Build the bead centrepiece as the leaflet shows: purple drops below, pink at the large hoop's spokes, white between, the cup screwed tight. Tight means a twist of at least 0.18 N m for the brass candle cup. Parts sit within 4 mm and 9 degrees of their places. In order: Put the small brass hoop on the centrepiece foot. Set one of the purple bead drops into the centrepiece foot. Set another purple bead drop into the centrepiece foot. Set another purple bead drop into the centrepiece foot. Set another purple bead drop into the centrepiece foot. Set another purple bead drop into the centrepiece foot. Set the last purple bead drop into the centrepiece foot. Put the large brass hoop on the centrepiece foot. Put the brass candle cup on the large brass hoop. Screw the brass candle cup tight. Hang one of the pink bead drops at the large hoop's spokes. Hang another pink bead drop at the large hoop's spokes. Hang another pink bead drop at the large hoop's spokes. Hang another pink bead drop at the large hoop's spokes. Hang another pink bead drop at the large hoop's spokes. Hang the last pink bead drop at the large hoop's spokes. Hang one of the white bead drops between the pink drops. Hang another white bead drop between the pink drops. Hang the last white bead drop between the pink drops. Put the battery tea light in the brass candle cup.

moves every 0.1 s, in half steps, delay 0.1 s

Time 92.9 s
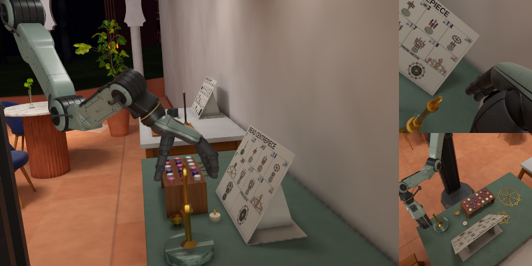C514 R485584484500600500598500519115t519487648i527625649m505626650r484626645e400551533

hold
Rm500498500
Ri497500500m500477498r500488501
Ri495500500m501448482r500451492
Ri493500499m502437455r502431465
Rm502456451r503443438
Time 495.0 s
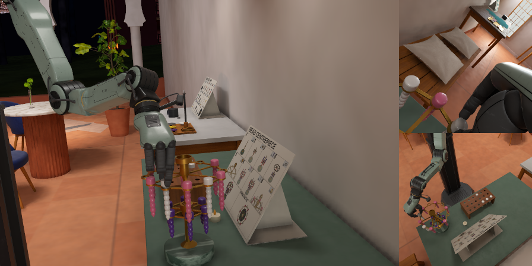C514 R474584472501600498530497404008t518535649i521572651m508553578r487551569e393541552

hold
hold
hold
Rt501504499i501496499
Rt500500501i500499500
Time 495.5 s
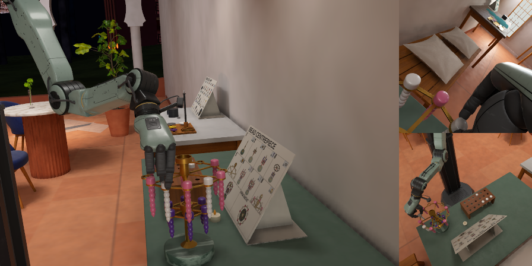C514 R474585472502600497529497404008t519535649i521572651m508553578r487551569e392542553

Rt500499500i500501500
hold
Rt500499499i500501499
Ri499502500
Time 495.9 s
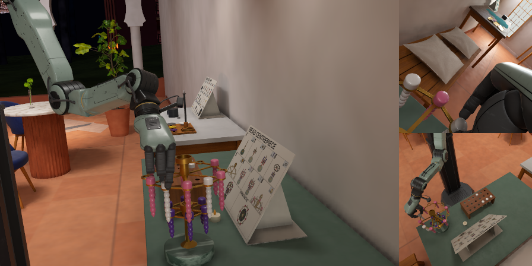C514 R474585472502600497529497404011t519533649i521573651m508553578r487551569e392542553

Rt500495500i499506500m500500501
Rt501493500i499510500m500501504r500498505
Rt501493500i499510499m500501505r500498507
Rm500501505r500498507
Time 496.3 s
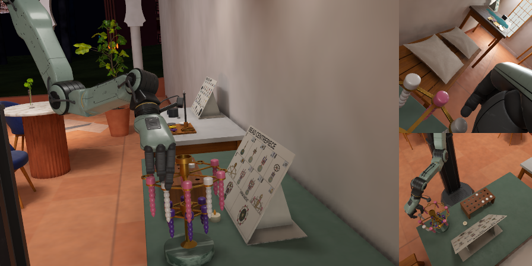C514 R474585472502600497529497404021t519527649i520581650m508554581r487550572e392542553

Rt500499500m500498505r500499505
Rt500502500m500498505
Rm500499504r500500502
hold
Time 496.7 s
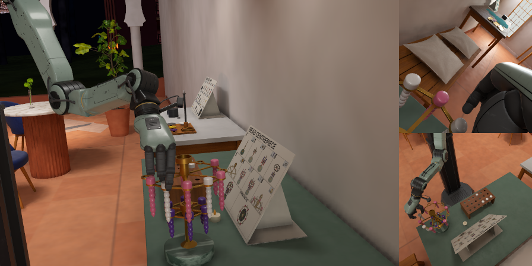C514 R474585472502600497529497404023t520526649i520585650m508552588r487548579e392542553

hold
R500492502m500500501
R500480502t500501500
R498462502t500503500i500498500
R499448506t500506499i500495499m500500497r500500497
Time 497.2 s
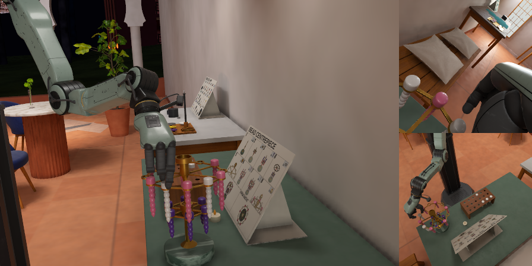C514 R474583472502600497530497405022t520527649i520586650m508552589r487548579e392541553

R502444526500494500500t499500500i500501500m500501500r500500501
R505450548500488502500t500498500i500501500m500500501r500500501
R507470568500484502500
R508486580500482500500
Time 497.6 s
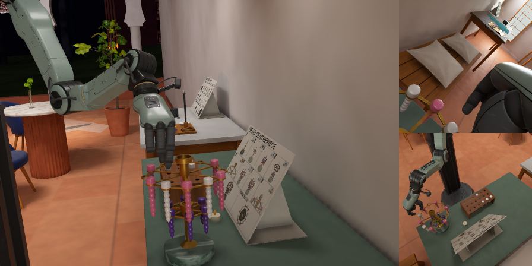C514 R475571477502600497534497406020t519529648i520585649m508553589r487548579e393542554

R509494584502482500500
R509498586502482502500
R509500586500482502500
R508502588502482500500
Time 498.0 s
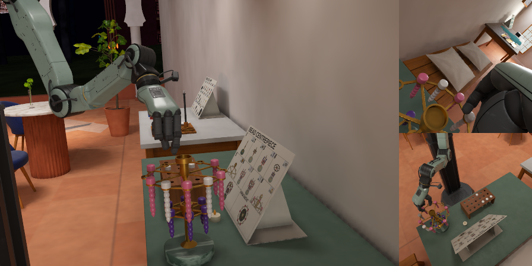C514 R477569496502600497546496411021t520528648i520585649m508552589r487548580e388546562

R506504588502482500500
R505506586502482502500
R507508584502484502500
R509510584502486500500
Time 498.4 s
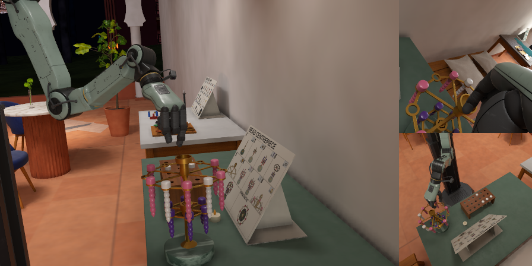C514 R478569515502600497558497419021t520528648i520585649m508552589r487548580e383549570

R509514584502486500500
R509514584502486500500
R507514584502486500500
R507514584500488500500
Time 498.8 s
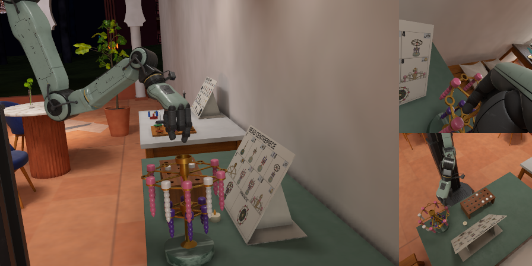C514 R480572534502600498566497425021t520528648i520585649m508552589r487548580e379551575

R507520582500490500500
R509524582502490500500
R507528582502488500500
R507530580502490500500
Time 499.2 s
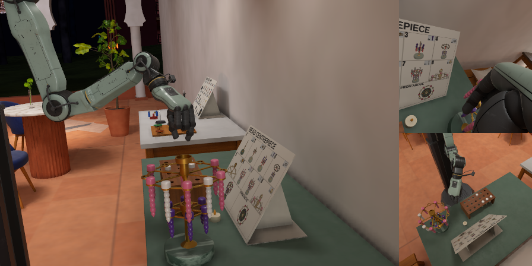C514 R482576553502600498572497431021t520528648i520585649m508552589r487548580e375552580

R506534578502492500500
R508536576502490500500
R508540574502490500500
R507542572502492500500
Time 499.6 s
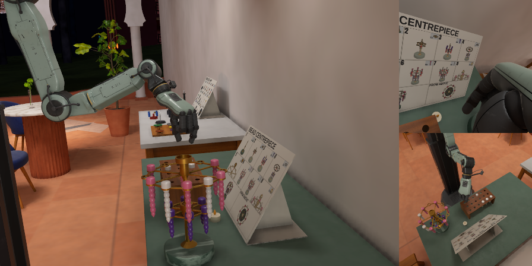C514 R483584570503600498577497437021t520528648i520585649m508552589r487548580e373552583

R507544572500494500500
R508546574500494500500
R507548572
R504552566502496500500
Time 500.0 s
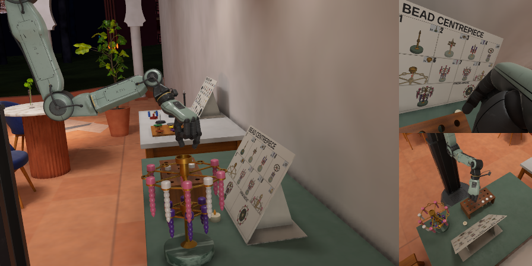C514 R485594587503600498581497441021t520528648i520585649m508552589r487548580e373552586

R504556562
R502558554502498500500
R502558536
R502556514
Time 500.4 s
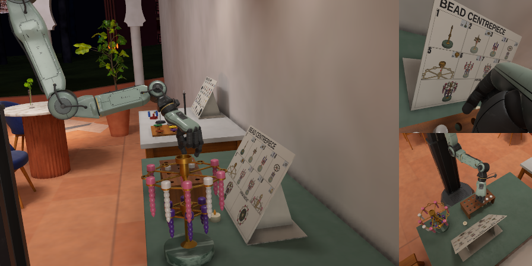C514 R486606601502600498582497442021t520528648i520585649m508552589r487548580e375552589

R500540502
R500524498
R500510498
hold
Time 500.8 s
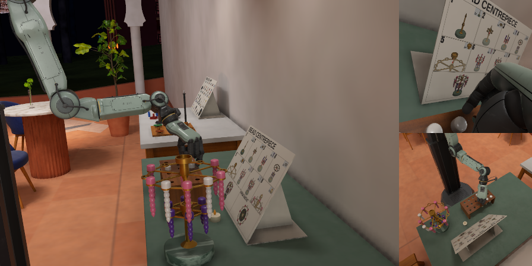C514 R486616603502600499582497443021t520528648i520585649m508552589r487548580e375551590

hold
R500502498t500501500i500499500
R502506498t500503500i500498500m500500499r500500499
Rt500500501i500501500m499500500r500500501
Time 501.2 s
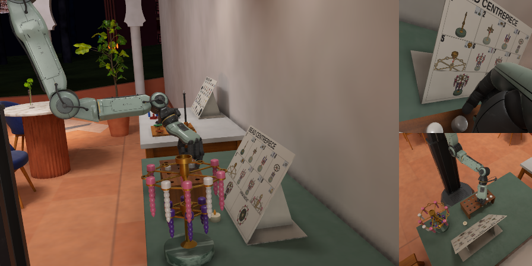C514 R486616602502600499582497443020t520528648i520584649m508552589r487548580e375551590

R502504500r500500501
Rt500504500i500497500m500500499r500500499
Rt501506499i500494500m501500496r500500496
Rt501507498i500494499
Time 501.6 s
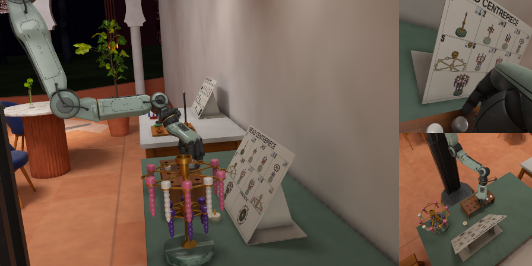C514 R486616602502600499582498443020t519529649i520583650m508552588r487549579e376551590

Rt501508498i500495499m500500496r500500496
Rm500500496r500500497
Rt500503500i500498500m500500496r500500497
Rt500502500m500500496r500500497
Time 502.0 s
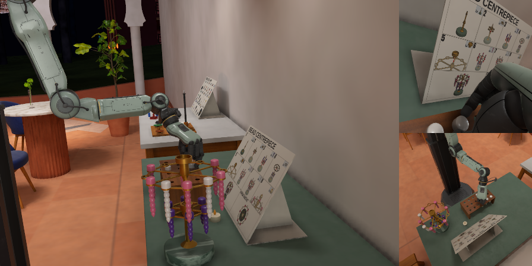C514 R486617602502600499582498443010t520535647i521577649m508552583r487549574e376551590

Rt500502500i500499500m500500497r500501497
Rt500503500i500498500m500501497r500501497
Rr500501498
Rt500504500i500498500r500502498
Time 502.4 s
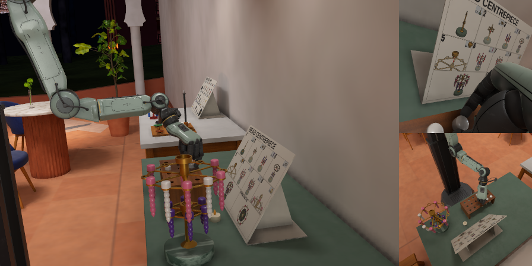C514 R486617602502600499582497443009t520536648i521576649m508553578r487550570e376551590

Ri500498500
Rt500504499i500497499
Rt500505499
hold
hold
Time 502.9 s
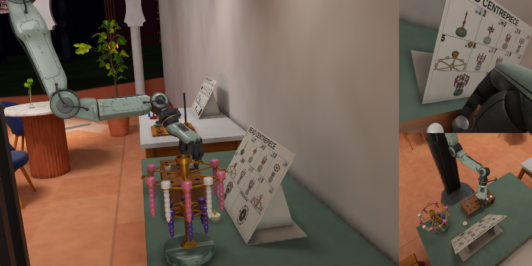C514 R486617602502600499582498443008t520537648i521575649m508553578r487551569e376551590

R500494498
R500480498
R502458500
R500440500
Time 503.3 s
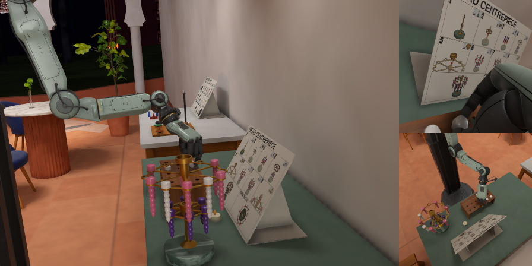C514 R486614602502600499582497443007t520538648i521576649m508553578r487551569e375551590

R500426500
R500418498
R502412498i500496499
R503412493
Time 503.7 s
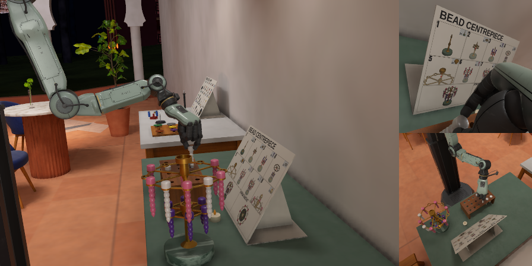C514 R486597602503600499582497443007t520538648i521576649m508553578r487551569e375551590

R507416481
R511420466
R512430449500498500500
R515440439500496500500
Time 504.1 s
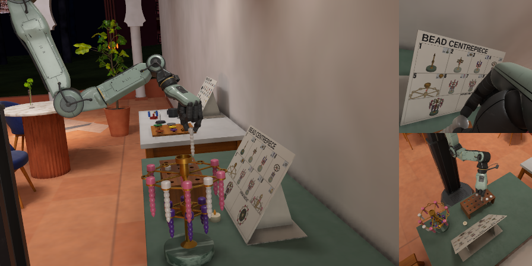C514 R488578596503600499582497443007t520538648i521576649m508553578r487551569e379550590

R515450429
R518456422498498502500
R520462422498498500500
R522466422500498500500
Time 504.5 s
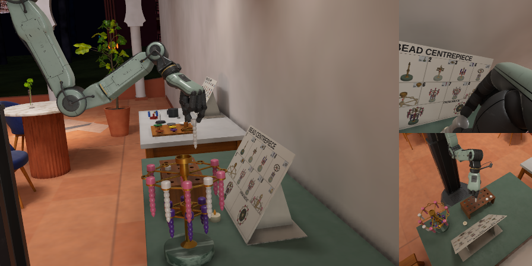C514 R492567580503600499583497445007t520538648i521576649m508553578r487551569e385549586

R520468420500496500500
R517470416
R517474416498498498500
R517476416
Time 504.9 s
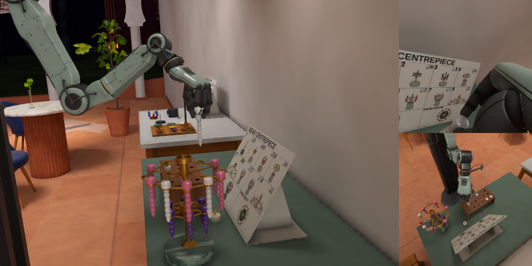C514 R496561562502600499585497447007t520538648i521576649m508553578r487551569e391547581

R517478416500496500500
R519478416
R521480416500498500500
R519484418498498498500
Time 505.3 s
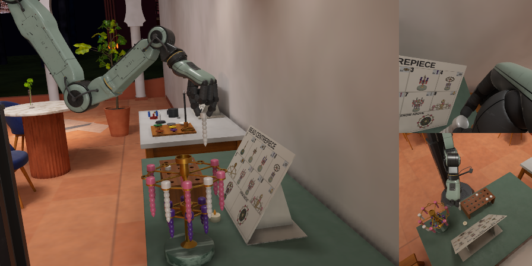C514 R500556543502600500586498449007t520538648i521576649m508553578r487551569e397544573

R519486418498496498500
R519488416
R521488414500498500500
R523492415500496498500
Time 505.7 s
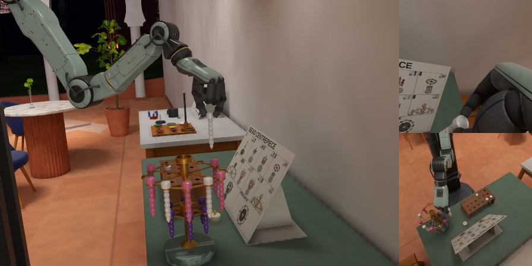C514 R505553524502600499587498451007t520538648i521576649m508553578r487551569e404539564

R523498415500496498500
R519506416498496498500
R515516429
R512526446500498498500
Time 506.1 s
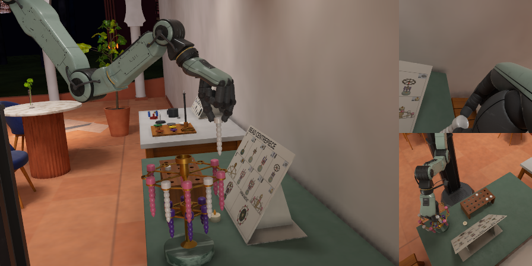C514 R510553505502600499589498454007t520538648i521576649m508553578r487551569e409532553

R505526469
R500522490
R500512500
hold
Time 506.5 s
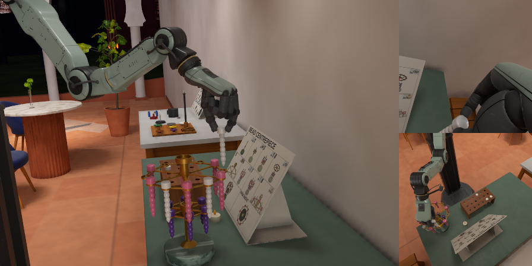C514 R511559499503600500589497455007t520538648i521576649m508553578r487551569e410531550

hold
hold
R498504502
R496508503
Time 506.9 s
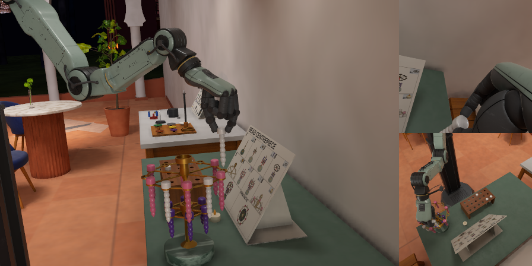C514 R511559499503600499589497455007t520538648i521576649m508553578r487551569e409531550

R496516503
R496524503
R498532502
R500536502
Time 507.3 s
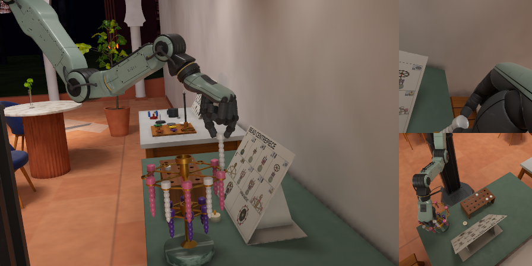C514 R510563500503600499589497455007t520538648i521576649m508553578r487551569e408532551

R500538502
R502540500
R502538500
R500538500
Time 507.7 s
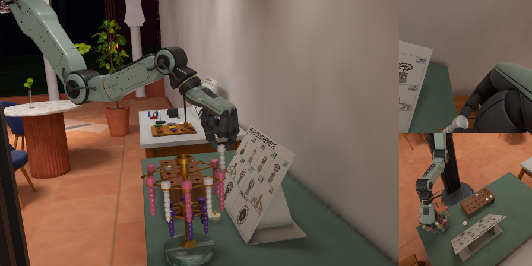C514 R511572500503600499589497455007t520538648i521576649m508553578r487551569e407534552

R500538500
R500538500
R500534500
R500528500
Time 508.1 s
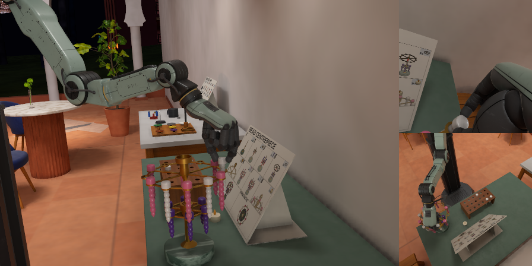C514 R511581500503600499589497455007t520538648i521576649m508553578r487551569e406534552

R500520500
R498512500
hold
hold
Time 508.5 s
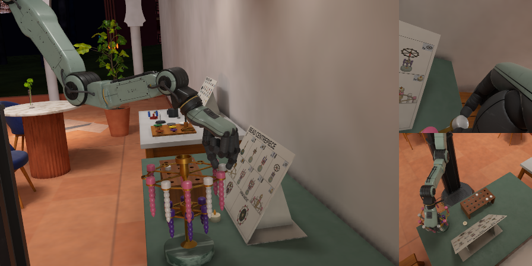C514 R511585500503600499589497455007t520538648i521576649m508553578r487551569e405535552

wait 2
Rt501503499i500498500
Rt500501500i500499500
Rt500499500i500500499
Ri500500499
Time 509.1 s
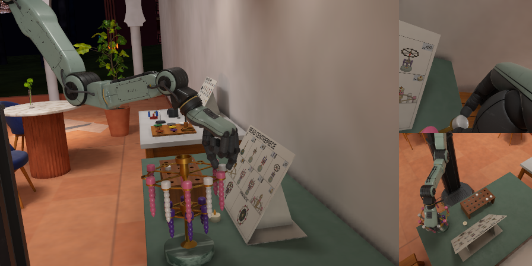C514 R511585500503600499589497455007t520538648i521577649m508553578r487551569e405535553

Rt500499500i500501500
Rt500499500
Rt500497500i500503500
Rt500494500i499504500m500500502r500499502
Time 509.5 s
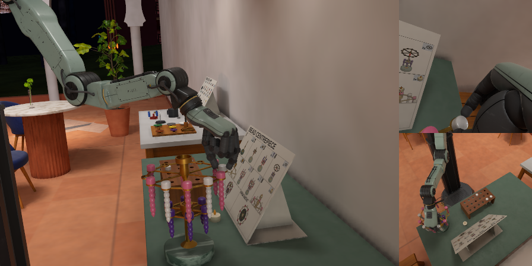C514 R511585500503600499589497455010t520536648i521578649m508553578r487551569e405535553

Rt500494501i499504501m500499507r500498506
Rt500495500i499503501m500499508r500498508
Rt500497500i500502500m500498505r500499506
Ri500501500m499499504r500499504
